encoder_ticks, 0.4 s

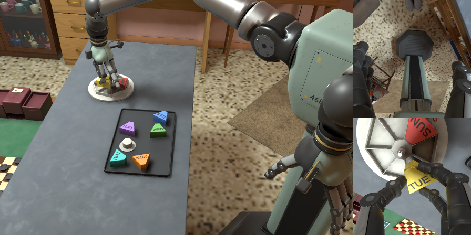R joints -6 106 -31 62 -62 31 -20, 283 -801 87, 1 0 -100, 6 100 0, 103, tips 0 -18 146, 23 18 147, 0 103 128, -23 18 147. L joints 133 24 -100 117 -79 39 -86, 406 63 315, 0 0 -100, 0 -100 0, 126, tips 0 76 145, 23 -74 147, 0 -74 147, -23 -74 147. Torso joints 755. Base. Camera 852 140 836, -54 -51 -67, -71 70 4
1976,3250,1692,2753,1345,2399,1820,103,0,-18,146,23,18,147,0,103,128,-23,18,147,3564,2319,915,3382,1152,2489,1070,126,0,76,145,23,-74,147,0,-74,147,-23,-74,147,755,0,0,2048

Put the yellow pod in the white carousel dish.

1989,3240,1676,2760,1362,2384,1813,88,0,-13,145,23,14,145,0,103,128,-23,14,146,3564,2319,915,3382,1152,2489,1070,126,0,76,145,23,-74,147,0,-74,147,-23,-74,147,755,0,0,2048
